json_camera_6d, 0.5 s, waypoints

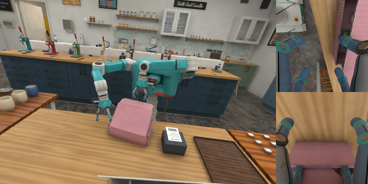R -203 160 832, 11 93 35, 87 -26 41, 126, tips 0 -69 124, 70 0 123, 0 70 123, -70 0 123. L 18 32 877, -11 93 34, 49 35 -80, 80, tips 0 48 123, 45 0 123, 0 -45 123, -46 0 123. Base. Camera 1387, 9 -91 -41
{"right": {"position": [-0.203, 0.160, 0.832], "rotation": [-0.478, -0.261, 0.839, 0.871, -0.264, 0.414], "gripper": 0.126, "thumb": [0.000, -0.069, 0.124], "index": [0.070, 0.000, 0.123], "middle": [0.000, 0.070, 0.123], "ring": [-0.070, 0.000, 0.123]}, "left": {"position": [0.018, 0.032, 0.877], "rotation": [0.867, -0.079, 0.492, 0.486, 0.353, -0.800], "gripper": 0.080, "thumb": [0.000, 0.048, 0.123], "index": [0.045, 0.000, 0.123], "middle": [0.000, -0.045, 0.123], "ring": [-0.046, 0.000, 0.123]}, "base": [0.000, 0.000, 0.000]}

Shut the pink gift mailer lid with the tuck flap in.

{"right": {"position": [-0.203, 0.165, 0.834], "rotation": [-0.478, -0.266, 0.837, 0.871, -0.264, 0.414], "gripper": 0.125, "thumb": [0.000, -0.069, 0.124], "index": [0.070, 0.000, 0.123], "middle": [0.000, 0.069, 0.123], "ring": [-0.069, 0.000, 0.123]}, "left": {"position": [0.014, 0.040, 0.894], "rotation": [0.870, -0.105, 0.481, 0.482, 0.381, -0.789], "gripper": 0.063, "thumb": [0.000, 0.038, 0.123], "index": [0.036, 0.000, 0.123], "middle": [0.000, -0.038, 0.123], "ring": [-0.037, 0.000, 0.123]}, "base": [0.000, 0.000, 0.000]}
